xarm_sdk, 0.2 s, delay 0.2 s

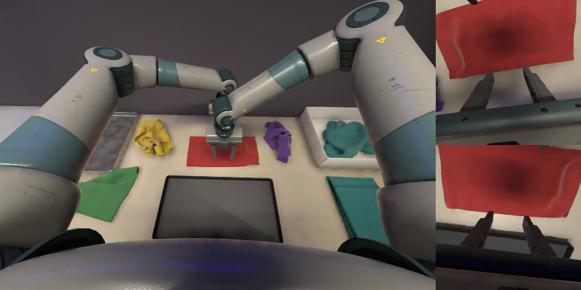R 479 -11 86, 0 -1 -100, 0 -100 1, 64. L 624 -11 86, 0 0 -100, 0 100 0, 63. Base. Camera 128 2 677, 56 2 -83, 3 -100 0
right.set_servo_cartesian([479.2, -10.8, 86.3, 179.5, -0.1, 0.1])
right.set_gripper_position(423)
left.set_servo_cartesian([624.0, -10.9, 86.5, 180.0, 0.0, -179.9])
left.set_gripper_position(420)
base.move(0.0, 0.0, 0.0)

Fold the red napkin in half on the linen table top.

right.set_servo_cartesian([483.4, -12.6, 25.3, 179.5, -0.1, 0.0])
left.set_servo_cartesian([627.8, -9.8, 26.4, 180.0, -0.1, -179.9])
base.move(0.0, 0.2, 0.0)
